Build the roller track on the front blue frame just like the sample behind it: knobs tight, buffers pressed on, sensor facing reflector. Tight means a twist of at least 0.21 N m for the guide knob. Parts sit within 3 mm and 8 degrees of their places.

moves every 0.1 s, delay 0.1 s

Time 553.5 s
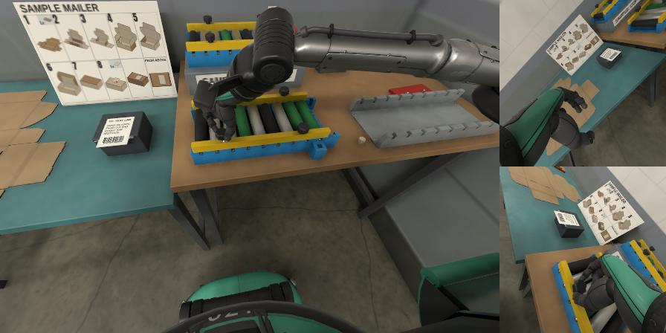C554 R485573327500600500423500564013t516526624i516565625m507545562r490543556l478542551e589526302 L353546257500600501498501400046t515484624i524422626m507423625r490460566l478461559e385553183 E490545

hold
R500500500
hold
hold
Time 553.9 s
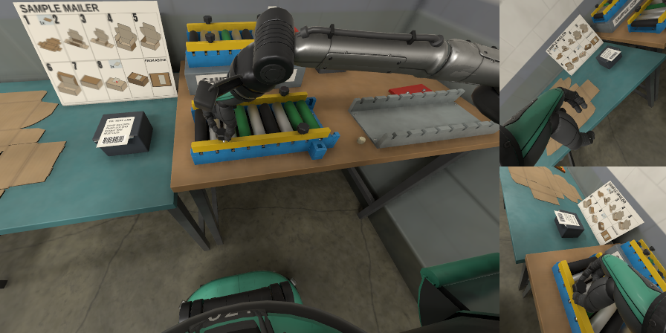C554 R485573327500600500423500564013t516526624i516565625m507545562r490543556l478542551e589526302 L352546257500600501498501400046t515484624i524422626m507423625r490460566l478461559e385553183 E490545

hold
hold
hold
R501500501
hold
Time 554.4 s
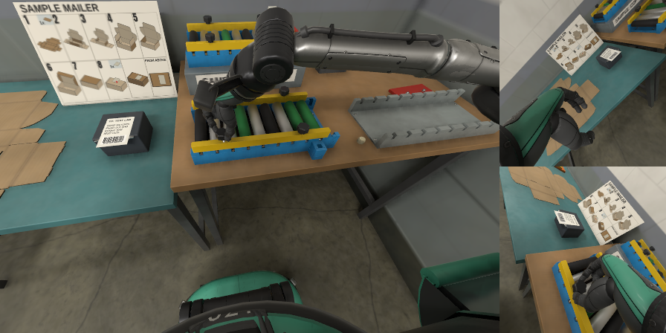C554 R485573327500600500423500564013t516526624i516565625m507545562r490543556l478542551e589526302 L352546257500600501498501400046t515484624i524422626m507423625r490460566l478461559e385553183 E490545

R501499500
R501499500
R501499500
hold
